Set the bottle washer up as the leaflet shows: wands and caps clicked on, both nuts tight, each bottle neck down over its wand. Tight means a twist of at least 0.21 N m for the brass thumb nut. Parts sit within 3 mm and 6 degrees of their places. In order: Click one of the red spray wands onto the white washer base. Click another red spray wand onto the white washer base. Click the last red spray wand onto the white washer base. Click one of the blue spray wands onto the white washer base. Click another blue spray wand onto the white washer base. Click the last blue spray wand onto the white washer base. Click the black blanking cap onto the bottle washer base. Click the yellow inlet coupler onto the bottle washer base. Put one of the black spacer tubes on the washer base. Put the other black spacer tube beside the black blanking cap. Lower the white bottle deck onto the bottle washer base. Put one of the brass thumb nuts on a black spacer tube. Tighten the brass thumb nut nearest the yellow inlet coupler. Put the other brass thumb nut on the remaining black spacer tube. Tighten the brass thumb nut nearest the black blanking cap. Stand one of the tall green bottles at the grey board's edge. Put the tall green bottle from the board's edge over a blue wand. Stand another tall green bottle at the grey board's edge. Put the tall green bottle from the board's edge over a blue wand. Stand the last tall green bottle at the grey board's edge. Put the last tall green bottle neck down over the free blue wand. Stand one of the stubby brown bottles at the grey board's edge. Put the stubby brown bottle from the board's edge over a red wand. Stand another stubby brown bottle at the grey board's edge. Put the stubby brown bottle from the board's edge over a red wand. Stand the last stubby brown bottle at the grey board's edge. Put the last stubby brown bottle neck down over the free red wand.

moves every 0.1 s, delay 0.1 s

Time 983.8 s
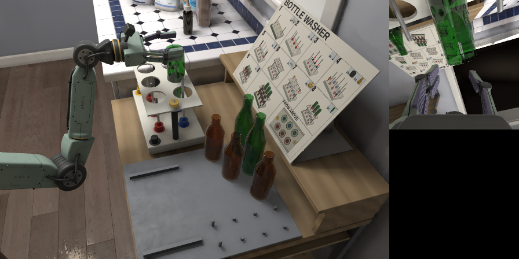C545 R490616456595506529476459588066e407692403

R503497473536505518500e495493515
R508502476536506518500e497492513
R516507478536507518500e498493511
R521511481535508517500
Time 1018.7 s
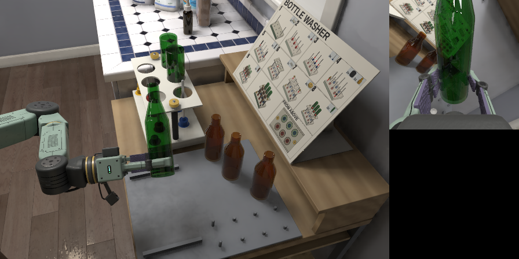C545 R488639377598503520514419443056e384673436

R508455544462497491500e498514493
R506454542462497491500e505509492
R504453537464497490500e513502493
R503451537464497490500e517494494
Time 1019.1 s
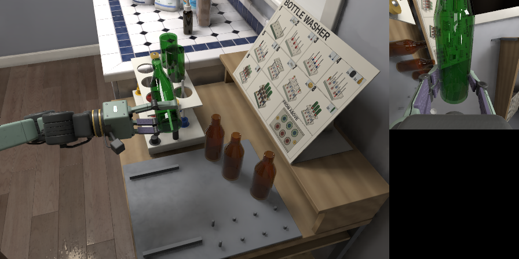C545 R491619395597503523503400498056e386676433

R504449538463497491500e521488495
R505449538464497491500e526487491
R506451538464497490500e537494478
R506456541463497489500e545501464
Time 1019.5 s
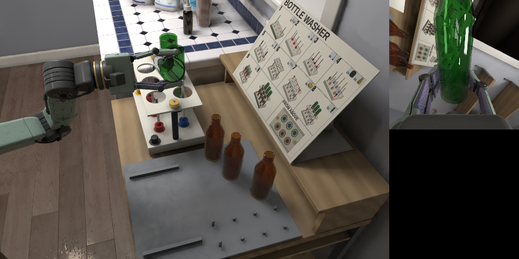C545 R493597412597503525489416553056e399671428

R506463543463496489500e547500457
R506472545464496489500e543497456
R507480547464496488500e540493455
R507492544468496489500e532494458
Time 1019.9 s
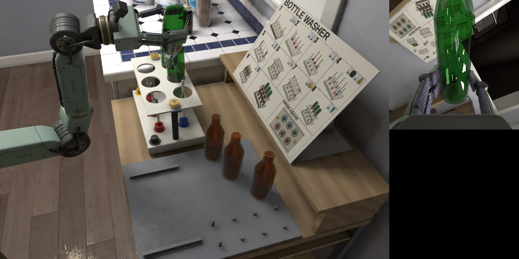C545 R495582432596502526476462589056e419669409

R505502536474497492500e525495462
R503511525482497494500e516501468
R502517513490498497500e508509475
R501518506e503511482
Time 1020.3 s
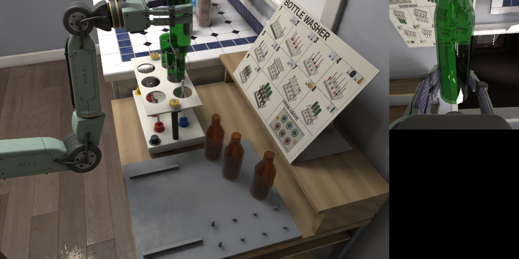C545 R498586446596500529471500596056e426670396

R499513502500499500500e501509488
R499506500
R499501499
hold
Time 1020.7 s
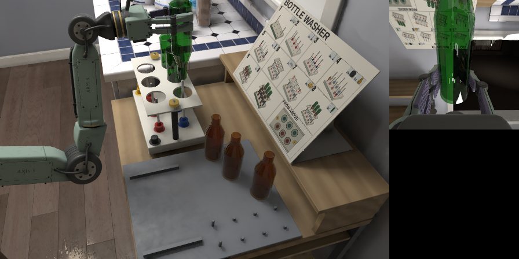C545 R497590446596500529471500596056e426672393

hold
R500508500e501505491
R500518500500500499500e500512483
R500526500e495519484
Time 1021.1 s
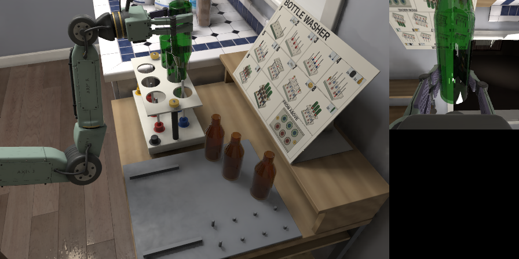C545 R497593446596500529471500596056e426675389

R500528500e490522489
R500529500e488523493
R499530500
R500530500
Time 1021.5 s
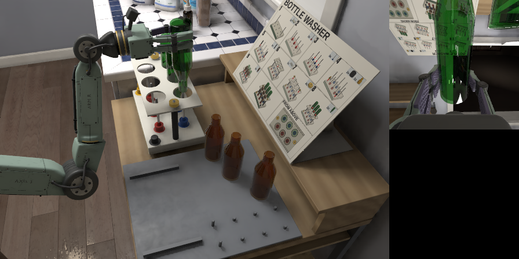C545 R497606446596499529471500596056e421685385

R501529500
R501531500
R500532500
R499530500
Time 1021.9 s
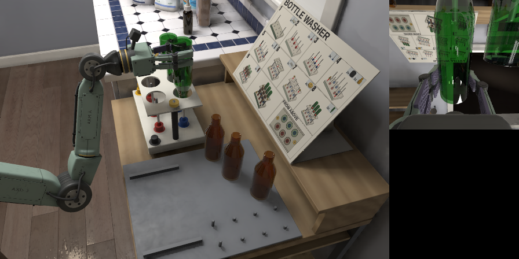C545 R497619446596500529471500596056e414695381

R500527499
R501520499
R500513501
R499506501
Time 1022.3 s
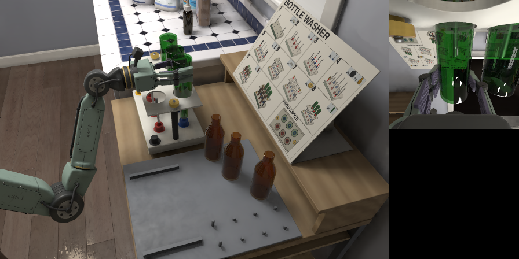C545 R497630446596499529471500596056e409701379

hold
hold
hold
R500500500
R499501500500500501500
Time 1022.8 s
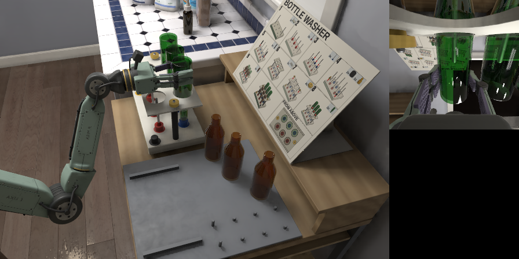C545 R497631446596500529471500596056e409701379

R499503501
R499504501
hold
hold
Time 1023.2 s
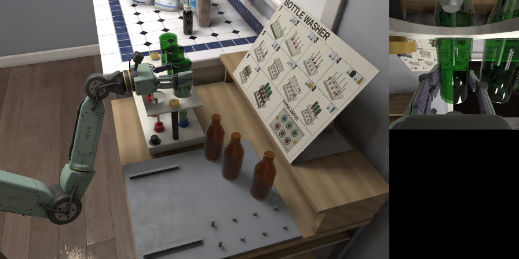C545 R497633447596500529471500596056e408702379

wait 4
R499499499
hold
hold
R500500500
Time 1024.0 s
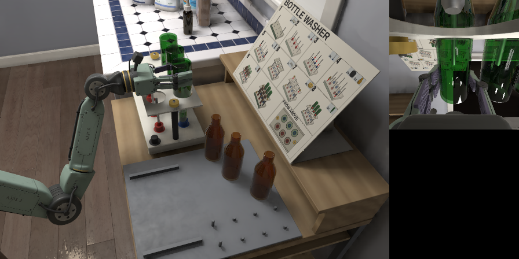C545 R497632446596500529471500596056e408702378

R500500500500500500514
R500500500500500500512
hold
hold
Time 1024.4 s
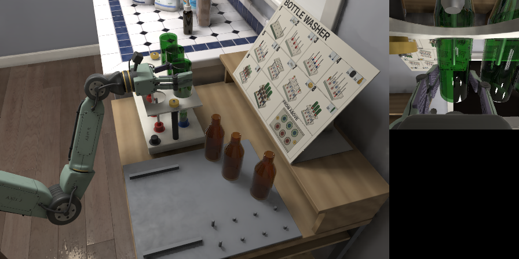C545 R497632446596500529471500596069e408702378

hold
hold
R500498500
R500488500
R500477499501500500500
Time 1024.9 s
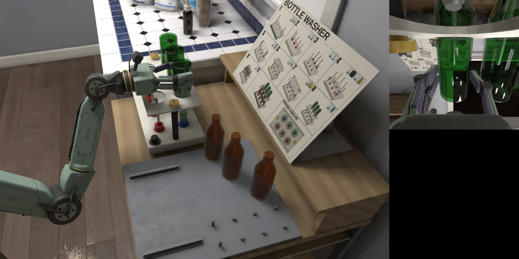C545 R497630446596500529471500596068e409700379

R500471494504500502500e514484508
R500473488508499505500
R500480477517499509500
R500489467526499513500
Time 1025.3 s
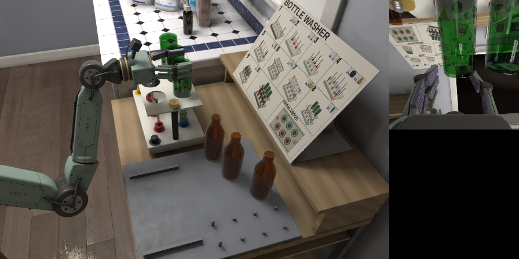C545 R497619438595504531471477593068e415695381

R500498462532500517500
R500505461534501519500
R501509465535502520500
R503513471536503521500
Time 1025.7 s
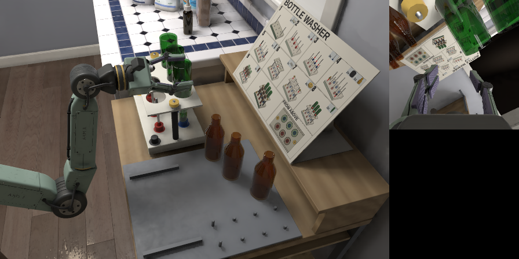C545 R497620424593514534484433572068e414696381

R504517482536504521500e493503510
R505519491535505520500e492503514
R506521495535506521500
R506523495534507521500
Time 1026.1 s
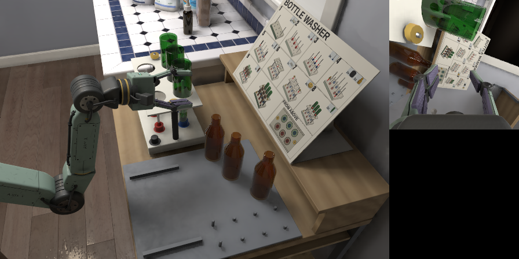C545 R499629418589524539515404526068e411697385

R505522489534509522500
R504520483533509523500
R503521481533510523500
R504524483532511523500e495501509
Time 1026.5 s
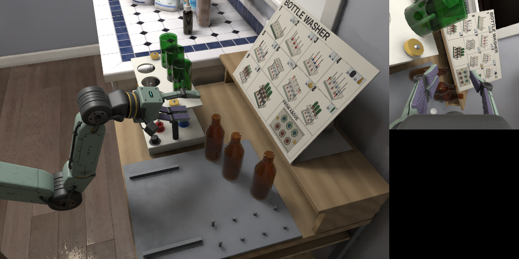C545 R501640411584535542550420467068e408698388

R505526488531512523500e494500511
R505527493531513524500
R507529496530514524500
R509529500529514523500
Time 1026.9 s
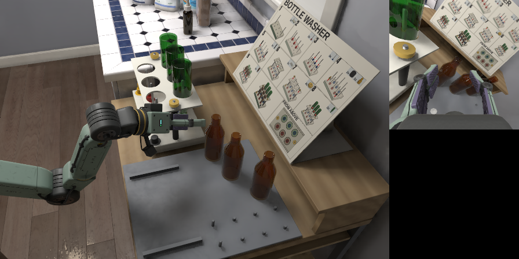C545 R504650408578543544561460432068e406698392

R510527503525514521500
R510523504519511517500
R511518506512507511500
R511513507505504505500
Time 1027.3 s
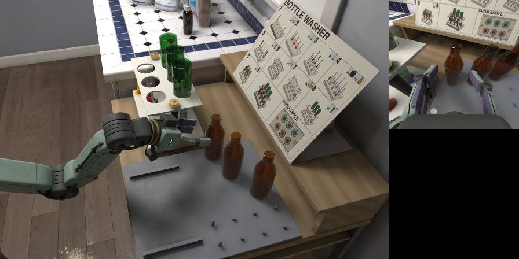C545 R509661410574550546554499416068e404698396

R507506504501501501500
hold
hold
hold
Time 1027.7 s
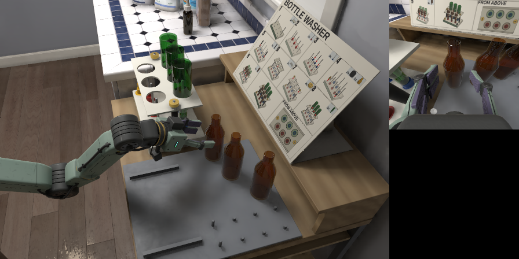C545 R510662411573550546553500415069e404698396

R507505505
R514511509
R517513511e500497505
R517511510
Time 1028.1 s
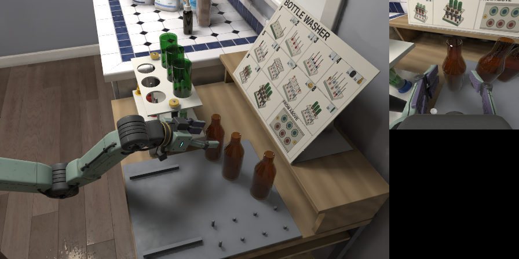C545 R515666414573550546553500415068e405697397

R516510510
R514509509
R508506505
hold
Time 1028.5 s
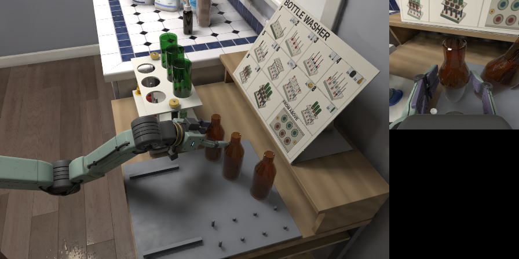C545 R521670418573550546553500415069e406696398

hold
hold
R500500501500500500478
hold
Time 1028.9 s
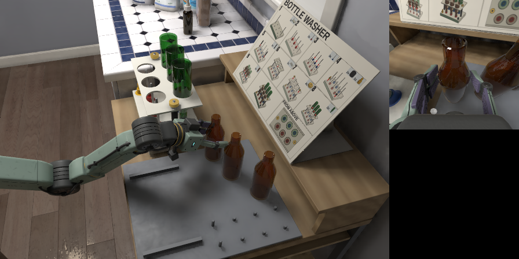C545 R521670418573550546553500415065e405696398

hold
hold
hold
hold
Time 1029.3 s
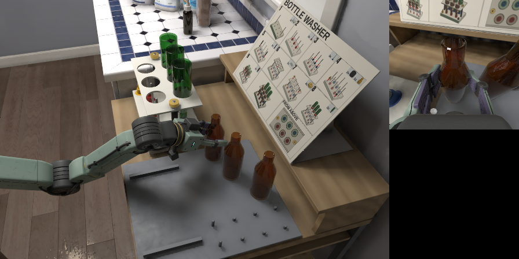C545 R521670418573550546553500415057e405696398

hold
hold
hold
hold
R500486499
